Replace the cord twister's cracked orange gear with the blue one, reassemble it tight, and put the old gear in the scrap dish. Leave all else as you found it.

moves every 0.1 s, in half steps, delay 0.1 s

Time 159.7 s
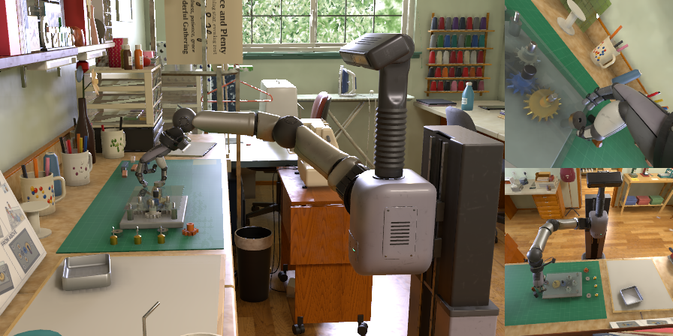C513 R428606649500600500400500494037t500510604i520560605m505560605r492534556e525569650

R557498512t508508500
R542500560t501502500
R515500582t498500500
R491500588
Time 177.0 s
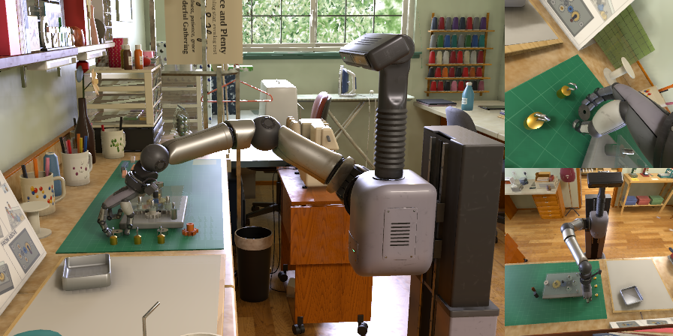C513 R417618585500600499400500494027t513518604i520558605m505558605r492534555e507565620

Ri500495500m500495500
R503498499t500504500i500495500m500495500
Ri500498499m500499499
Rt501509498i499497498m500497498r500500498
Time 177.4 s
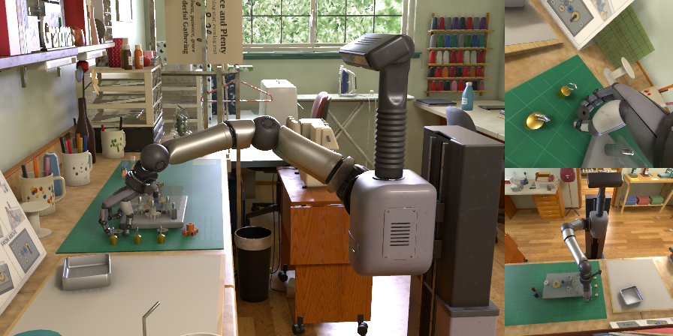C513 R417618585500600499400500494022t513519605i520555606m505554606r492534555e507565620

Rt501515496i499494498m500495497
Rr500500497
Rt501514496i499492498m500493497
Rm500493498r500500498
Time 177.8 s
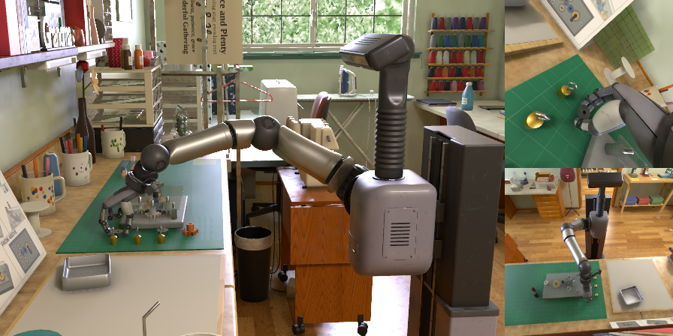C513 R417619585500600499400500494020t513522604i520555605m505555605r492534553e507565620

Rr500500498
Rr500500498
hold
R501486498r500500498e498502503
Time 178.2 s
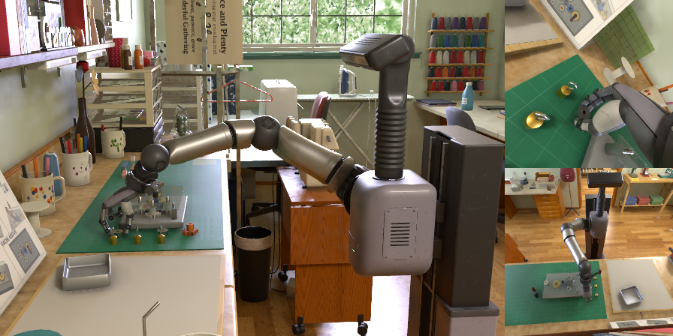C513 R417619585500600499400500494020t513522604i520555605m505554605r492534550e507565620

R501466498e502498501
R503436502e506486499
R506410509t501511497i499493498m500494498r500501498e510480499
R511398527t500509498i499494499m500495498
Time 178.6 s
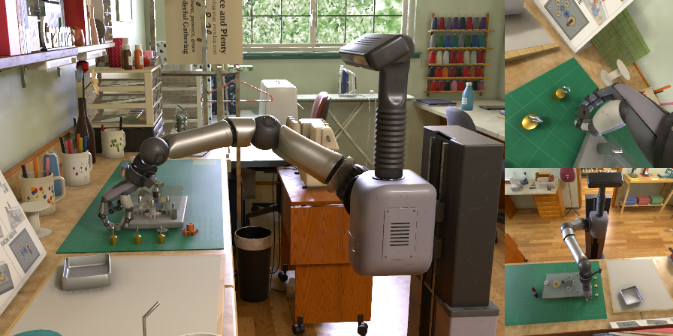C513 R417613585500600499400500494020t513522604i520555605m505554605r492534549e508564621

R518404553
R524428576r500501499
R527458588
R524492576
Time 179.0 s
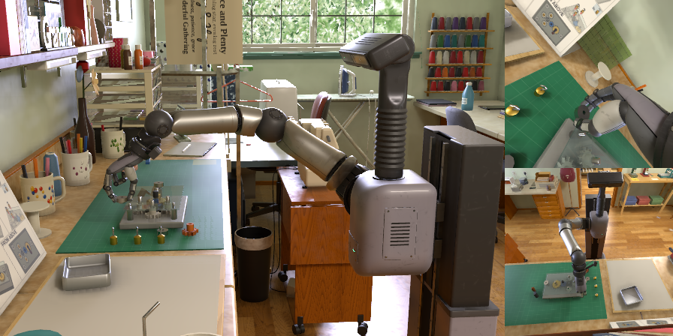C513 R419598594500600499400500494021t513521604i520555606m505554605r492535547e511560624

R515516546
R507526519
hold
hold
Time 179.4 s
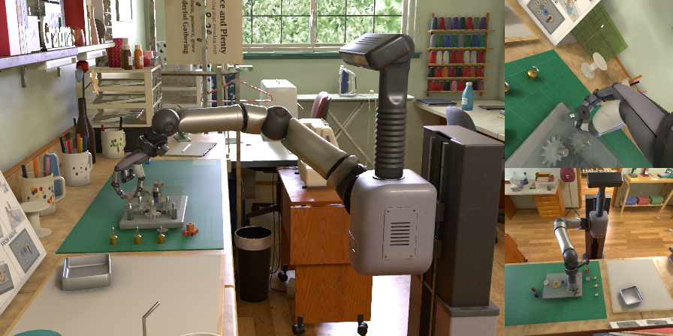C513 R422600602500600499400500493021t513521604i520555606m505554605r492536547e515560631

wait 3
R502498497
R502500497
R499502497
R499504497
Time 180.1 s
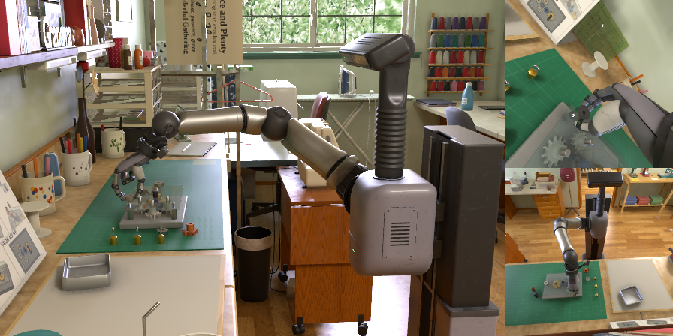C513 R422601602500600499400500494021t513521604i520555606m505554605r492536547e515560631

R498504496
R499502497
R499502497
R501502498
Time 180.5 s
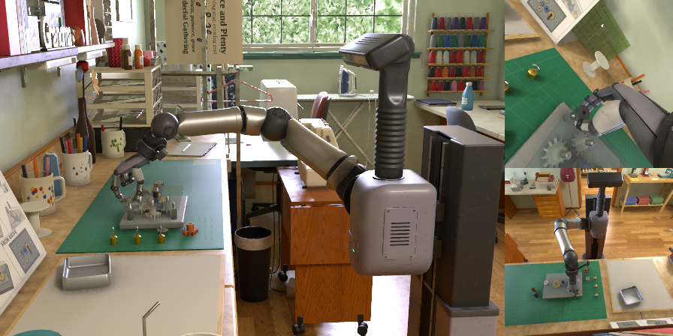C513 R421602602500600499400500494021t513521604i520555606m505554605r492536547e515561631

R501506498
R503508499
R503508499
R503508499
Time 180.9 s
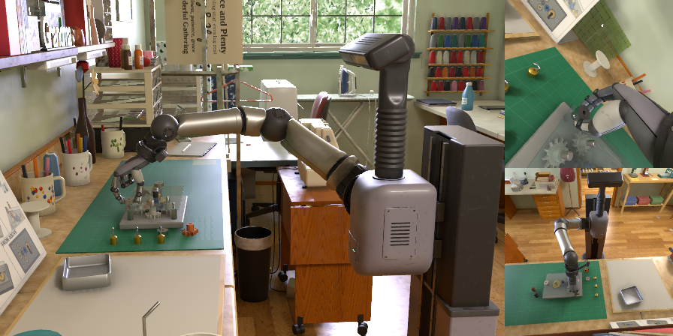C513 R421603602500600499400500494021t513521604i520555606m505554605r492536547e514561631

R502508497
R502506497
hold
hold
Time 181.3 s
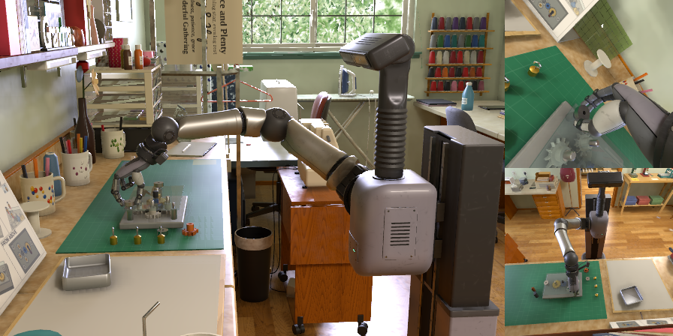C513 R421605602500600499400500494021t513521604i520554606m505554605r492536547e514561631

R514500529t501508499i500496499m500497499e513506528
R522498553t500503500i500499500m500499500e524508543
R498498557t500499500i499500500m500501500e506514523
R469498532t499494500i499498499m500504500e475522483
R456496480t500492500i499504499m500507500r500500501e457518452
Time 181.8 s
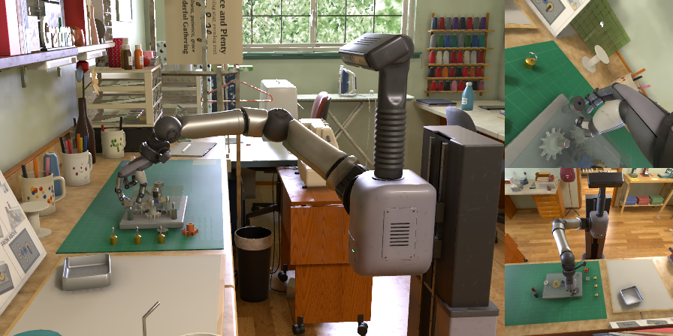C513 R422605608500600499400500494019t513524604i520557606m505553605r492536547e516562636

R464500435t500496500m500506500r500499504e461508443
R490498414i500504500r500499505e478492454
R515498414502500501500e496482471
R542496430t509504501r500499504
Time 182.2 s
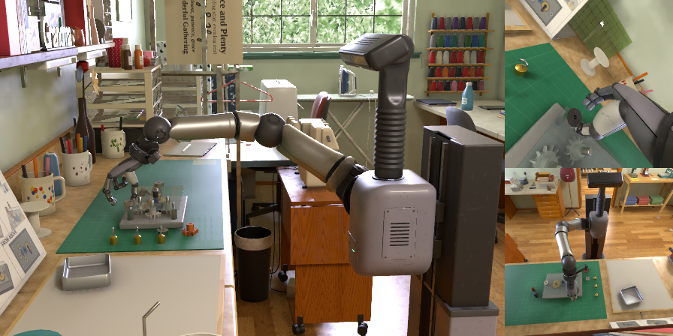C513 R416605604501600500400501494033t504515604i519561605m505560605r492535550e511564628

R562496455t516509501
R559498513t509508500
R544498561t502502500r500500502
R515498585t498500500
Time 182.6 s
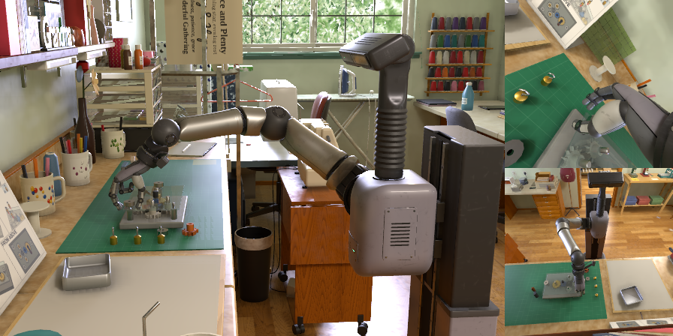C513 R424605595500600501400500493030t515518604i520561605m505561605r492534554e515559630

R490500590
R464502572i500499500m497487498
R446502541i498491499m498490498
R446498480i499494499m499498500
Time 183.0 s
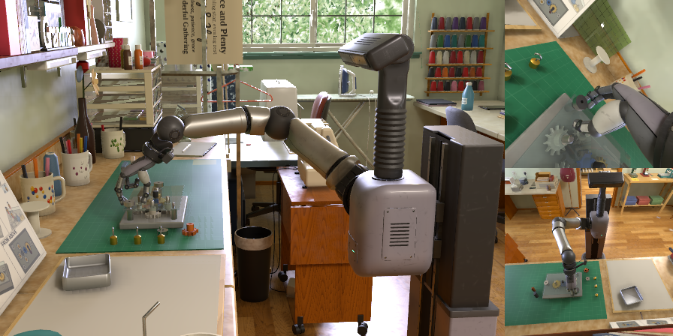C513 R424605608500600500400500493032t513519604i521565606m506562605r492534555e517561636

R460500434i500499499
R489498413i500501500m500502501e479498457
R515496414
R545496429t510502501
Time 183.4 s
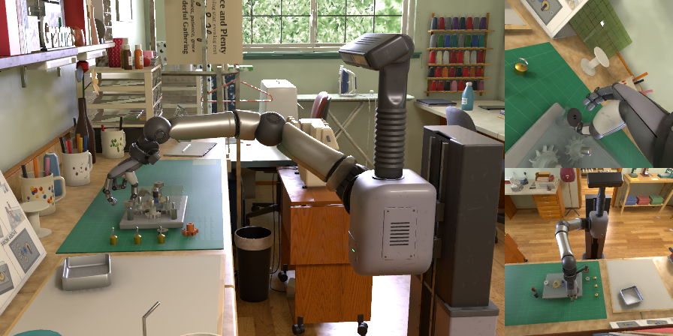C513 R416605604501600501400501494031t504516604i520560605m505560605r492534555e511563628

R562496455t516508501
R557498512t510508500
R541500561t502502500
R515498585t498500500
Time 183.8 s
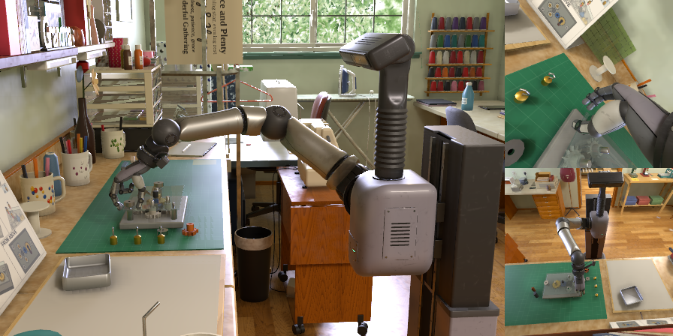C513 R424605595500600501400500493030t515518604i520561605m505561606r492534555e515559630

R492502591
R465502570i500499500m498487497
R447500539i497491499m499491497
R447498479m500498499
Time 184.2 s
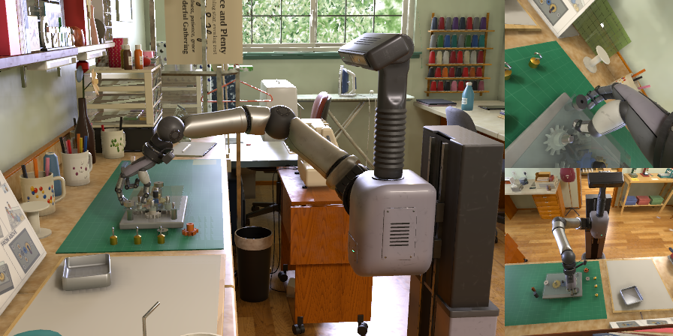C513 R424605608500600500400500493032t513518604i521565606m505562606r492534555e518561636

R461500436m500501501e458516445
R489498413
R514496415i500500501
R542496430t509503501
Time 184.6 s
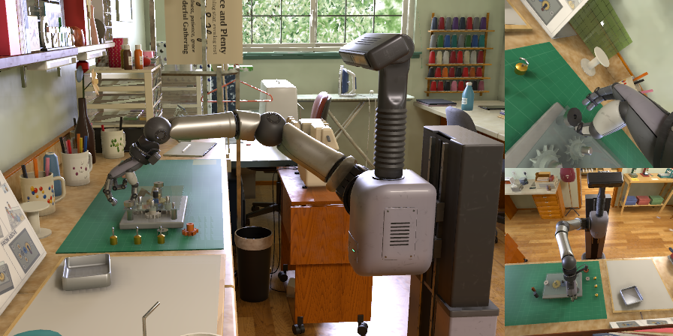C513 R417605604501600501400501494032t504515604i520560605m505560605r492534555e511564628

R562496455t515509501
R557498512t509508500
R542500562t502502500
R515500585t499500500
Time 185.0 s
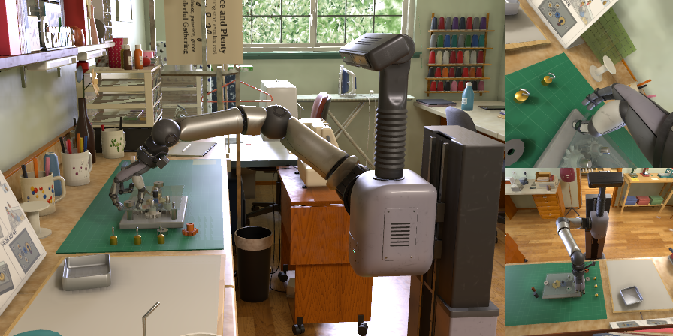C513 R424605595500600501400500493029t514518605i520560606m505561605r492534555e515559630

R490502590t498499500
R464502572m497487498
R448500542i497492499m499490498
R447498481i499495499m500498499
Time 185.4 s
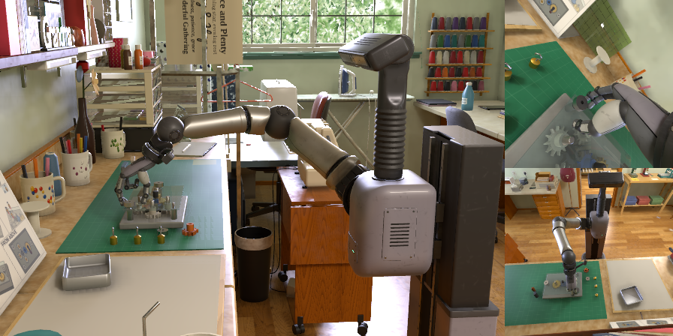C513 R423605608500600500400500493032t513518605i521565606m505562606r492534555e518561636

R460500434i500499499m500501500e460514444
R489500413e477498456
R514498415e495486472
R544496428e519472501
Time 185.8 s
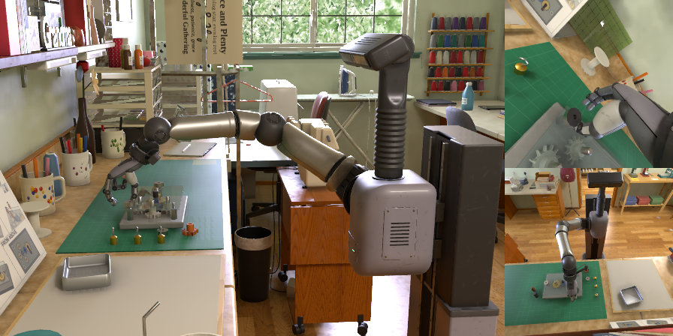C513 R416605604501600501400501494032t504515604i520560605m505560605r492534555e511563628

R562496455t515509501
R557498512t509508500
R542498562t502502500
R515498585t499500500
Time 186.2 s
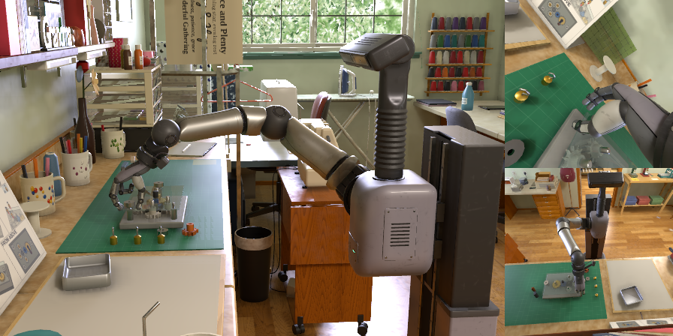C513 R424605595500600501400500493029t514518605i520560605m505560605r492534555e515559630

R492502591t498499500
R465502573i500499500m497487498
R446500541i497492500m499490498
R446498480i499494500m500498500
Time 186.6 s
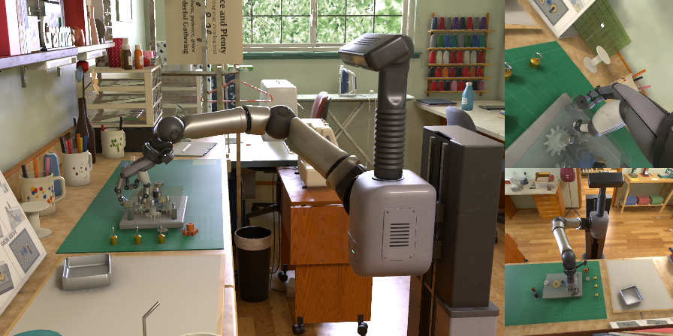C513 R423605608500600500400500493032t513518605i521565605m505562606r492534555e518561636

R460500434i500499500m500501500
R489500413e479496457
R515498414e496486473
R545496429
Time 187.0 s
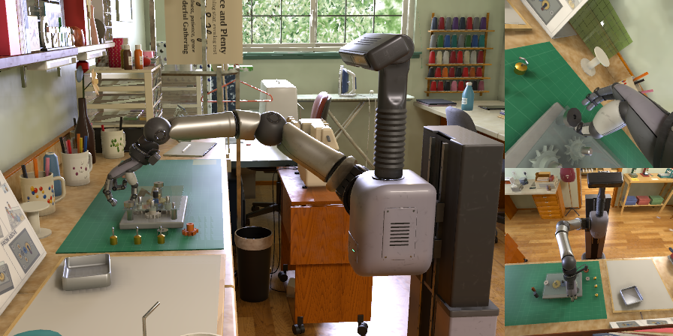C513 R416605604501600501400501494032t504515604i520560605m505560605r492534555e511563627

R562496455t515509501
R557498512t509509500
R541498561t502503500
R515498585t499500500
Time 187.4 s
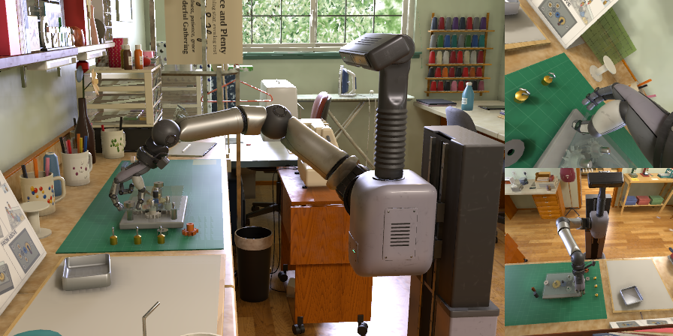C513 R424605595500600501400500493029t514518605i520560605m505560605r492534555e516558630

R492502591t498499500
R465502573m497487498
R447500539t499499500i497491499m499490498
R446498480m500498500
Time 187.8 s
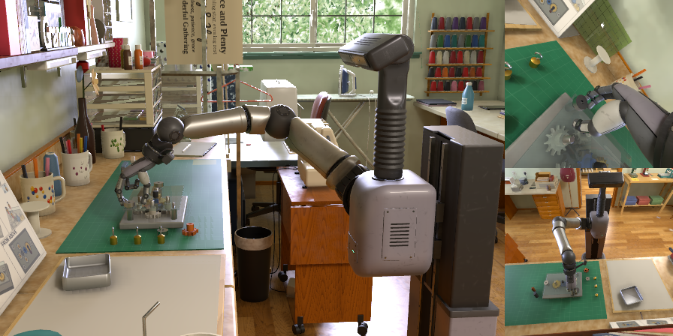C513 R424605608500600500400500493032t513519605i521565606m505562605r492534555e518560636

R460500434i499499500m500501500
R489500413e479498457
R514498415i500501500
R544496431t509503500
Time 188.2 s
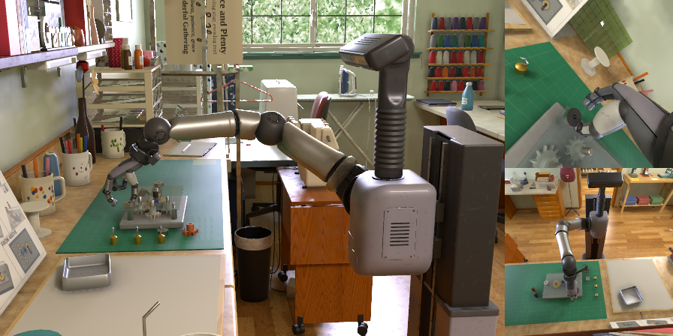C513 R416606604501600501400501494032t504515604i520560605m505560605r492534555e511563627

R562496455t516509501
R558498510
R542500560t502502500
R515498585t498500500
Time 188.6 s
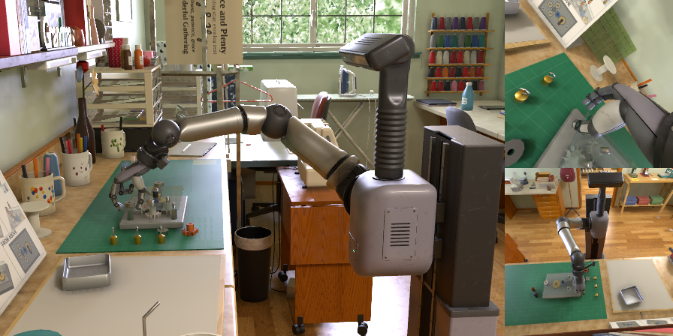C513 R424605595500600501400500493029t515518604i520561605m505560605r492534555e516558629

R490500590
R465502573m497487498
R447502539i497491499m498490498
R446498480m500498500e449530451
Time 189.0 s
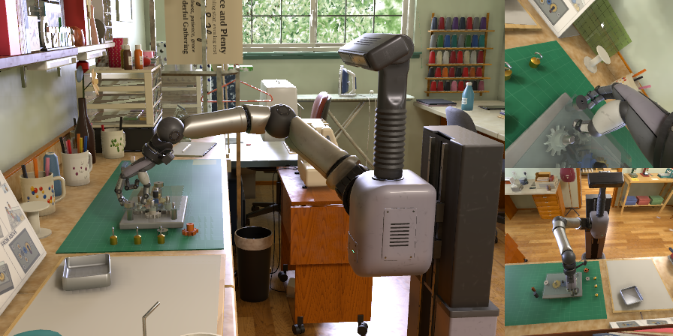C513 R423605608500600500400500493032t513519604i521565605m505562605r492534555e518560635

R461500440i500499500m500501500
R502498443
R535496470
R540496484t507501500
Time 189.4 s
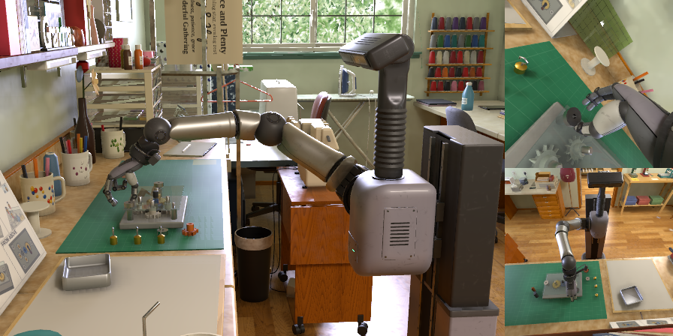C513 R417606604501600500400501494031t506517604i520560605m505560605r492534555e512563629

Rt509500500
R511498495t505501500
Rt501500500
Rt499500500
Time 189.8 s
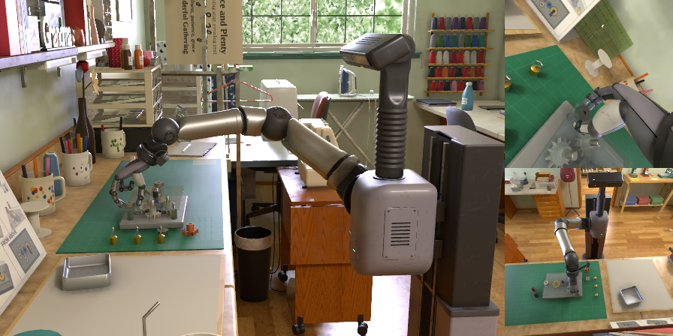C513 R421605602500600500400500493029t514518604i520560605m505560605r492534555e515560631

hold
Rt499504500i500496500m500496500
hold
Ri500496500m500496500
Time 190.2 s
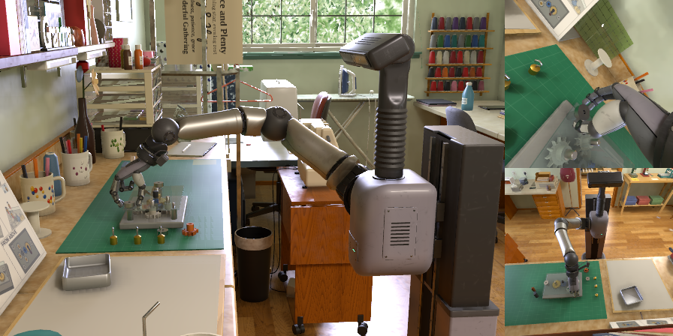C513 R421605602500600500400500494028t513519604i520560605m505560605r492534555e515560631

Rt500499500i500496500m500496500
Ri500501500m500496500
Rt500504500i500499500m500499500
Rt501514497i499494498m500495498r500500499
Rt502522493i498489497m500491496r500500497
Rt501517495i499492498m500492497
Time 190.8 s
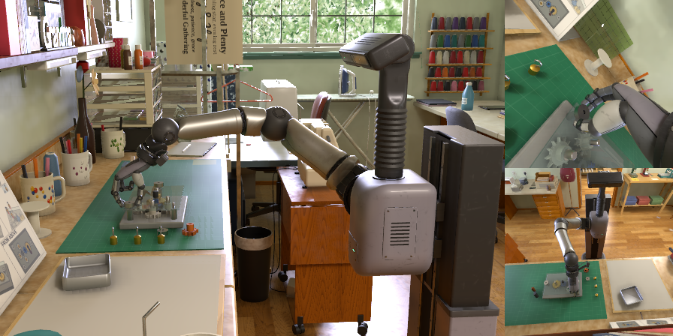C513 R421605602500600500400500494022t513521604i520556605m505555605r492534555e515560631

Rt501517495i499490498m500491497
Rt502518495r500500498
Rm499491496r500500498
R502498497500524500500t502517495i498491497m499492497r500500498
R502500497500564500500
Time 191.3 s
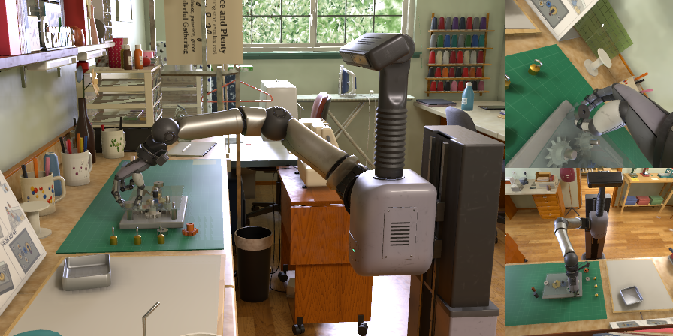C513 R421605602500600500400500494020t512522604i521555605m505554605r492534551e515560631

R502498497501600498500t503518494r500500498
R503498499502622501500t504521493i498490497m500490496e479472399
R502498501502622501500t505523492i498489497m500488495r500501498
R502498501502612501500t506524491i498489496m500487494
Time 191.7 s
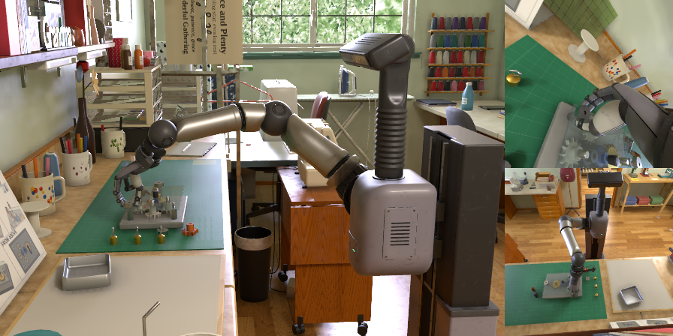C513 R421605602501600499407501537019t510523604i520555605m505556605r492534549e514555621

R504498501502586501500r500501499
R504498501502552501500t508524491r500501499
hold
Rt511524491m498485494r500501499
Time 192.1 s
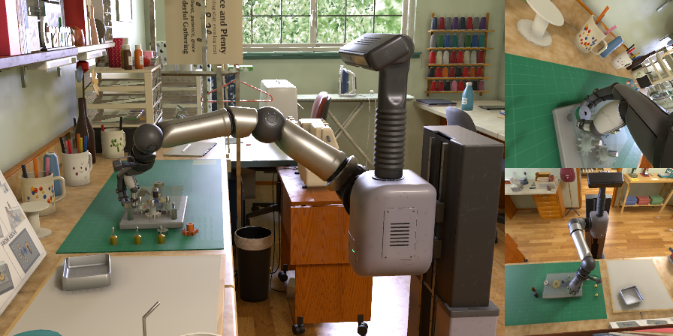C513 R421606602500600500439500579019t507523604i520553605m507556605r492535548e509558607

hold
Rt512524491i498490497
R503498499
Rt513524491
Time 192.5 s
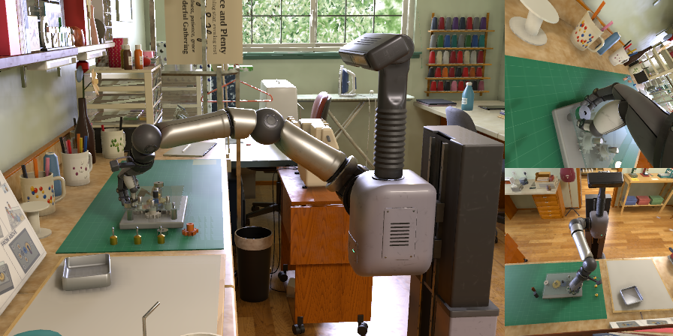C513 R421606602500600500442500581018t508524604i521554605m506556605r492536547e508558606

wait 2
Rt510521493i497491497m499488495
Rt504509498i499496499m500495498
Rt499500500i500501500m500501500
Rt500498500i500502500m501502500
Rt500497500i500504500m500503500
